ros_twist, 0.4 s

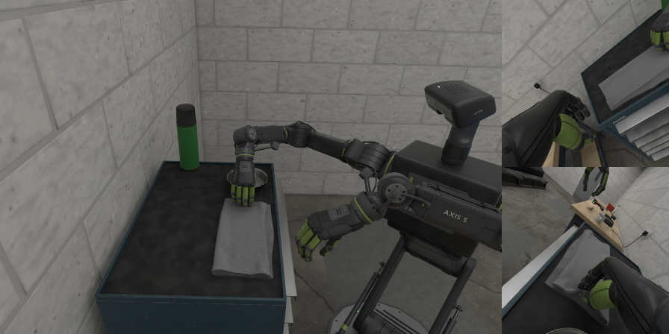R 407 -453 29, 8 10 -99, 70 70 12, 0, tips 14 42 123, 21 53 126, 4 55 125, -13 52 121, -29 55 110. L 537 -105 142, 12 -12 -99, -70 69 -17, 26, tips 15 -26 124, 21 -67 125, 4 -68 126, -13 -68 122, -28 -70 109. Camera 1040 188 673, -61 -62 -49, -72 70 2

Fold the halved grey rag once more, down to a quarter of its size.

right_twist: {linear: {x: 0.002, y: -0.007, z: 0.010}, angular: {x: 0.00, y: 0.00, z: 0.00}}
right_gripper: {position: 0.038}
right_thumb: {thumb_x: -0.002, thumb_y: -0.049, thumb_z: 0.006}
right_index: {index_x: 0.001, index_y: 0.037, index_z: 0.001}
right_middle: {middle_x: -0.001, middle_y: 0.033, middle_z: 0.000}
right_ring: {ring_x: 0.002, ring_y: 0.032, ring_z: 0.000}
right_little: {little_x: 0.005, little_y: 0.026, little_z: -0.002}
left_twist: {linear: {x: 0.000, y: 0.000, z: 0.000}, angular: {x: 0.00, y: 0.00, z: 0.00}}
left_gripper: {position: 0.027}
left_thumb: {thumb_x: 0.000, thumb_y: 0.000, thumb_z: 0.000}
left_index: {index_x: 0.000, index_y: 0.000, index_z: 0.000}
left_middle: {middle_x: 0.000, middle_y: 0.000, middle_z: 0.000}
left_ring: {ring_x: 0.000, ring_y: 0.000, ring_z: 0.000}
left_little: {little_x: 0.000, little_y: 0.000, little_z: 0.000}
